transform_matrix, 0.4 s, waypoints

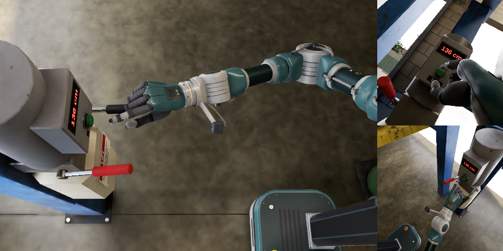R 671 -201 1257, 85 31 -42, 40 15 91, 2, tips 31 57 115, 26 109 123, 5 39 86, -10 34 72, -21 34 60. Camera 535 81 2050, 0 -32 -95, -100 0 0
matrix: -0.341 0.398 0.852 0.671 0.940 0.147 0.307 -0.201 -0.003 0.906 -0.424 1.257; gripper: 0.002; thumb: 0.031 0.057 0.115; index: 0.026 0.109 0.123; middle: 0.005 0.039 0.086; ring: -0.010 0.034 0.072; little: -0.021 0.034 0.060

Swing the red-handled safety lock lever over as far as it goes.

matrix: -0.341 0.398 0.852 0.671 0.940 0.148 0.308 -0.200 -0.003 0.905 -0.424 1.257; gripper: 0.096; thumb: 0.015 -0.012 0.123; index: 0.022 0.106 0.124; middle: 0.004 0.105 0.125; ring: -0.012 0.107 0.121; little: -0.029 0.099 0.105
